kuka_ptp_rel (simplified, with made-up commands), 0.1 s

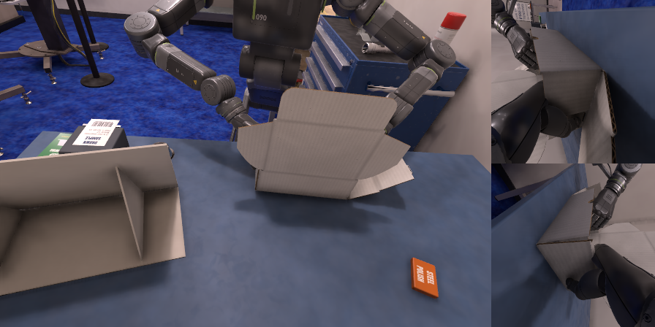R joints 69 25 -90 90 59 -25 -38, 527 61 33, 61 17 -77, -16 98 9, 8, tips 16 43 123, 21 66 124, 4 66 124, -12 67 121, -27 68 109. L joints 28 65 -45 105 78 -28 -79, 501 293 24, 71 11 -70, -10 99 5, 0, tips 14 -37 124, 21 -51 125, 4 -50 125, -12 -47 121, -27 -48 109. Torso joints 301. Base. Camera 1017 109 503, -72 -11 -69, -23 97 8

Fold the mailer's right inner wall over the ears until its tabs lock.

R: PTP_REL {A1 0.08, A2 0.05, A3 -0.02, A4 0.01, A5 0.17, A6 0.01, A7 -0.10}
R: GRIP(0.3)
R: SET_thumb({thumb_x -0.2, thumb_y 0.9, thumb_z -0.7})
R: SET_little({little_x 0.0, little_y 1.0, little_z 0.0})
L: GRIP(0.5)
